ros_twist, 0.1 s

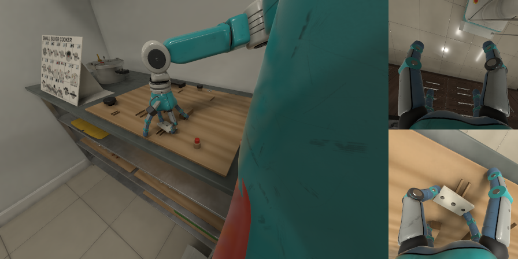R 388 -348 24, -1 0 -100, 93 -37 -1, 65, tips 0 -39 123, 79 0 120, 0 39 123, -86 0 117. L 301 298 151, 0 0 -100, -50 -87 0, 126, tips 0 73 123, 73 0 123, 0 -73 123, -73 0 123. Base. Head -60 38. Camera 119 -75 294, 39 -68 -62, -87 -50 0

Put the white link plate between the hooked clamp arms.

right_twist: {linear: {x: -0.002, y: 0.004, z: 0.012}, angular: {x: 0.00, y: 0.00, z: 0.00}}
right_gripper: {position: 0.050}
right_thumb: {thumb_x: 0.000, thumb_y: 0.000, thumb_z: 0.000}
right_index: {index_x: 0.000, index_y: 0.000, index_z: 0.000}
right_middle: {middle_x: 0.000, middle_y: 0.000, middle_z: 0.000}
right_ring: {ring_x: 0.000, ring_y: 0.000, ring_z: 0.000}
left_twist: {linear: {x: 0.000, y: 0.000, z: 0.000}, angular: {x: 0.00, y: 0.00, z: 0.00}}
left_gripper: {position: 0.126}
left_thumb: {thumb_x: 0.000, thumb_y: 0.000, thumb_z: 0.000}
left_index: {index_x: 0.000, index_y: 0.000, index_z: 0.000}
left_middle: {middle_x: 0.000, middle_y: 0.000, middle_z: 0.000}
left_ring: {ring_x: 0.000, ring_y: 0.000, ring_z: 0.000}
cmd_vel: {linear: {x: 0.000, y: 0.000}, angular: {z: 0.00}}
head: {pan: 0.00, tilt: 0.00}
